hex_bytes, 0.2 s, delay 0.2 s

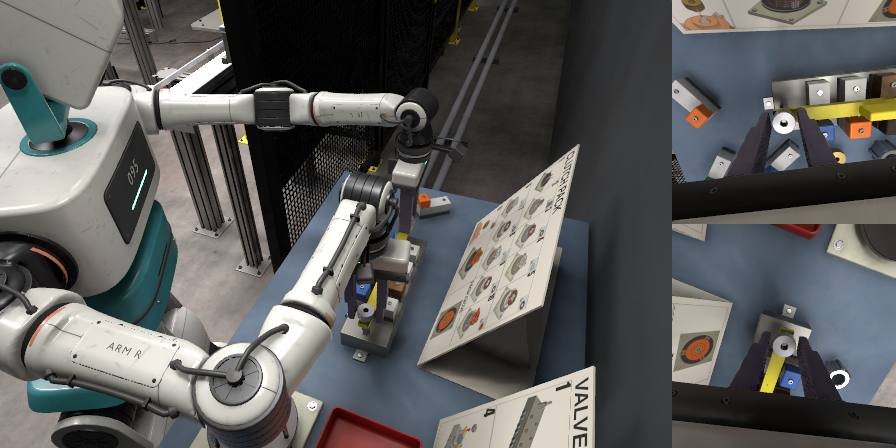R 25 654 489, 0 100 0, -97 0 23, 37. L 124 654 724, 0 100 0, -35 0 -94, 37. Base. Camera 1606, -3 67 74, 100 4 0

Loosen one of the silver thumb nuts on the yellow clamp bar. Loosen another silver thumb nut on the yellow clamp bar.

8048088027F080DDA8B527FF801803801802DA7B6C800800800
